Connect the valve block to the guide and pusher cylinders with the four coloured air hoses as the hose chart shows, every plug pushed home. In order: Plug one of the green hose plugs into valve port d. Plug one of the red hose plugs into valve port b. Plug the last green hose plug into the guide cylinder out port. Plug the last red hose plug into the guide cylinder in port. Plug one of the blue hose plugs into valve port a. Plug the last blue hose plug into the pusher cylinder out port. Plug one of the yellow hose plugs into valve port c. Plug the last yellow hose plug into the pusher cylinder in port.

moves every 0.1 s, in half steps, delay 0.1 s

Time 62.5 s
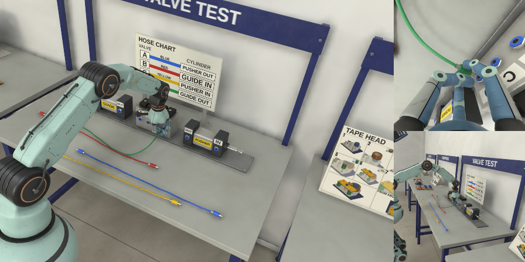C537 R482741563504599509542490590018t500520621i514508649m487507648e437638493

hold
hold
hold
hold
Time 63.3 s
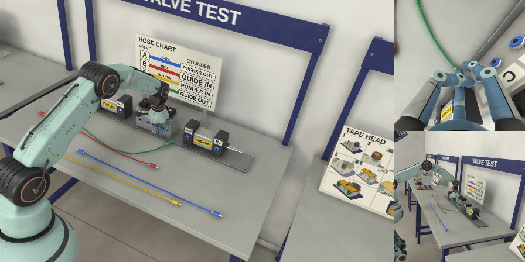C537 R482741563504599509542490590013t500520621i510507648m491506647e437638493

hold
hold
Rt500500499
Rt500500498
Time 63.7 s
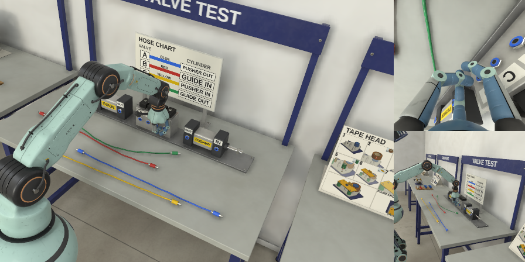C537 R482741563504599509542490590012t500519623i510507648m491506647e437638493

Rt500500499
Rt500500499
Rt500500498
hold
Rt500500498
Rt500500498
Ri506502500m495503500
hold
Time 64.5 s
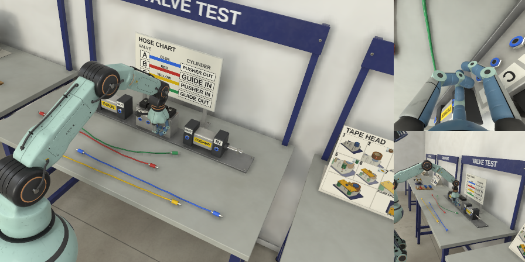C537 R482741563504599509542490590012t500520619i510507648m491506647e437638493

Rm495503500
Rt500500501i505503499m495503499
Ri505503499m494503499
Rt500500502i505503499m493503500
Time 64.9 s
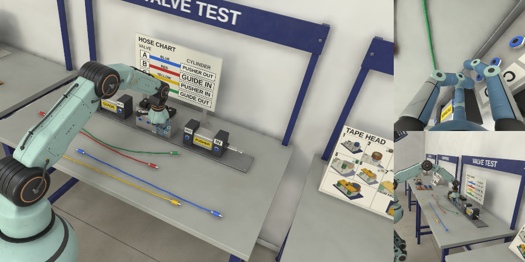C537 R482741563504599509542490590021t500520619i516509647m485509646e437638493

Rt500500503i504502500
hold
Rt500499503
hold
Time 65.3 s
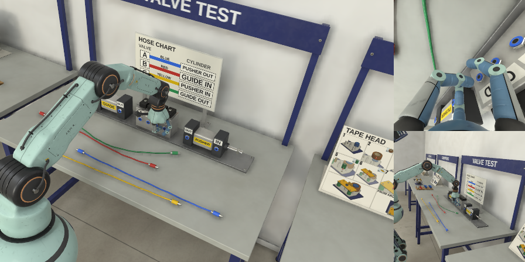C537 R482741563504599509542490590029t500520622i521512647m479512646e437638493

Rt500500499
hold
Rt500500499
hold
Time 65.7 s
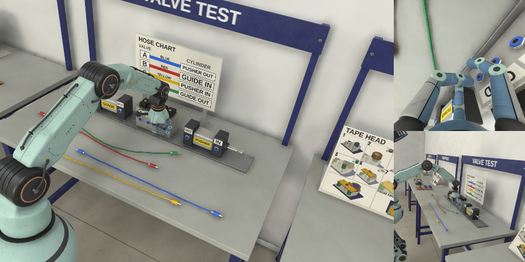C537 R482741563504599509542490590029t500519621i521512647m479512646e437638493

R502500497500504500500t500500501
R506500492501508498500
R508500489504516498500t500501498
R511500486504522498500
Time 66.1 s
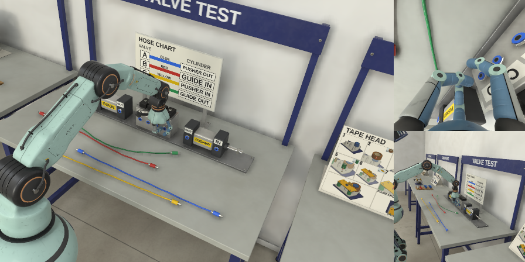C537 R483741561506599510548488587029t500519622i521512647m479512646e437637492

R515500484505526496500
R518502483505528496500t500499500
R517504480505528496500t500499502
R516504482504530495500
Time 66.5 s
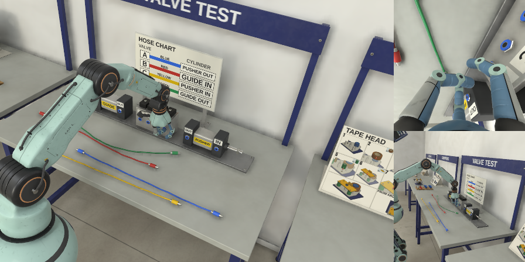C537 R487741558510599512564484575029t500519621i521512647m479512646e437634490

R515504484504530495500
R515504484504530495500t500501499
R515506484504530495500t500501498
R518506486504530495500
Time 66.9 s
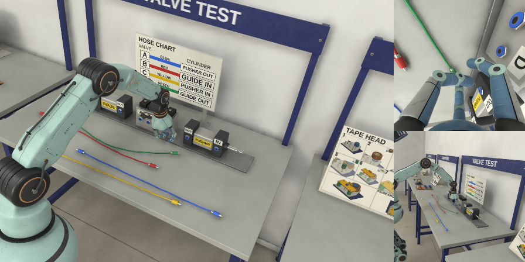C537 R491742554516598512579479558029t500520621i521512647m479512646e437632488

R517508488502530497500t500500501
R515512486501530496500
R515514486502530494500t500499503
R514516488502530494500t500499501
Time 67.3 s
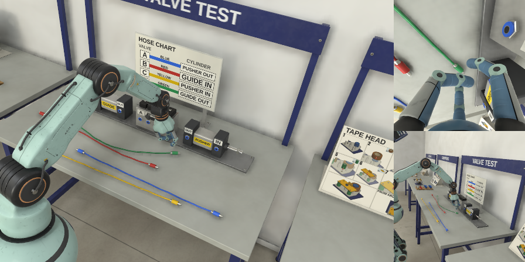C537 R494745551522597510589476538029t500519622i521512647m479512646e438633489

R514518491502530494500t500500499
R514520491502530494500
R512520491501526496500t500500498
R510518493500522497500t500500499
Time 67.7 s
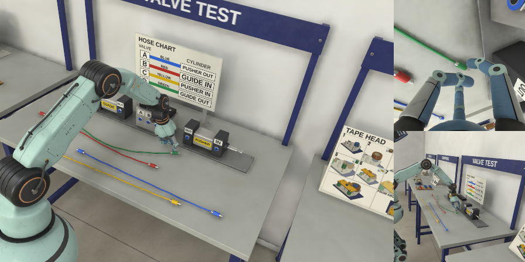C537 R498749549527596505595472517029t500520621i521512647m479512646e439636490

R509514494500518497500t500500501
R507510498500512497500t500500502
R503506500500506497500
Rt500500498
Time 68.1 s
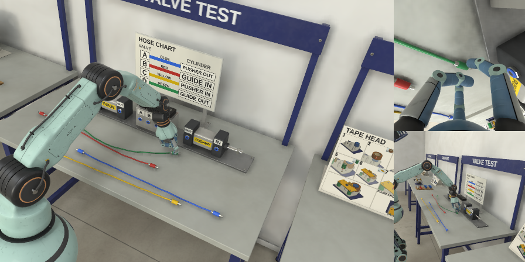C537 R499751548529596502595471507029t500519622i521512647m479512646e440638491

Rt500500499
Rt500500499
hold
R501502498t500500501
R501506498t500499502
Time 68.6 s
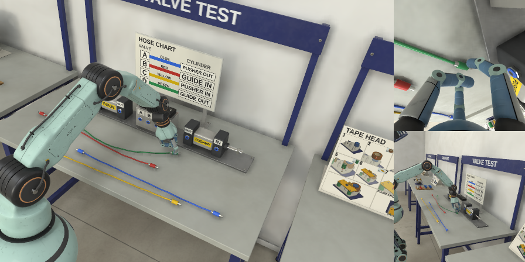C537 R499751548530595502595470507029t500520621i521512647m479512646e440638491

R502512497
R502516497t500500498
R502514497t500501498
R501510498
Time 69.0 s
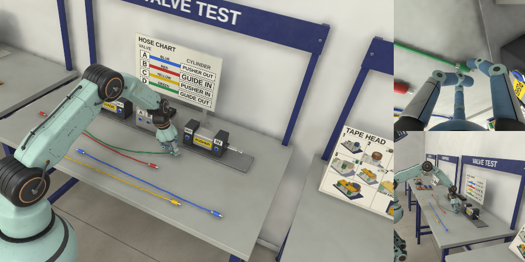C537 R500754547530595502595470508029t500519621i521512647m479512646e440640492

hold
Rt500500501
Rt500499502
hold
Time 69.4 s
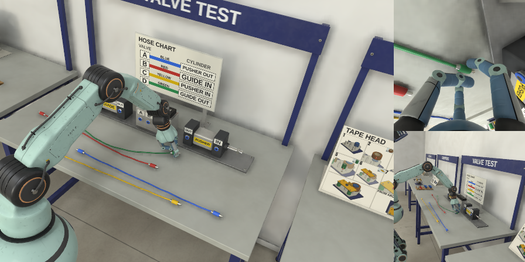C537 R500755547530595502595470507029t500519622i521512647m479512646e441640492

Rt500500499i496498500m503499501
Ri497498501
Ri497498501
Ri497498501m503498501
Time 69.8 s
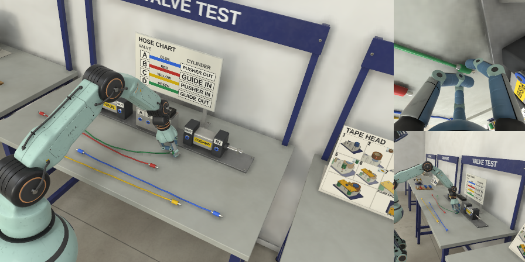C537 R500755547530595502595470507025t500520621i518510648m481511647e441640492

Rt500500501i497498500m503498500
Rt500500502i497498500m503498500
Ri496498500m503498500
Rt500500498i496498500m503498500
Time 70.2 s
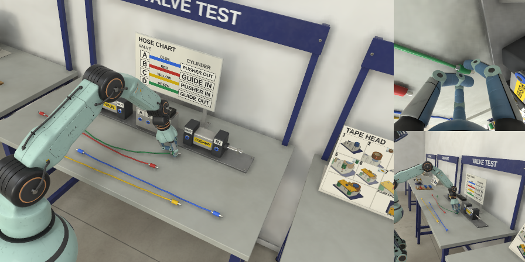C537 R500755547530595502595470507020t500519622i515508648m484509648e441640492

Rt500500498i496498499m503498500
Ri495498499
Ri494498498m503499500
Rt500500501m504499500
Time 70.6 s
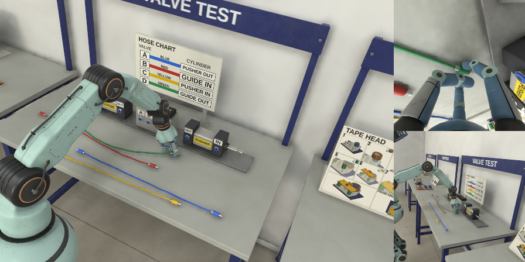C537 R500755547530595502595470507018t500520620i513507648m485508648e441640492

Rt500499502i493498497m504500500
Ri493497497
Rt500500499i493497497
hold
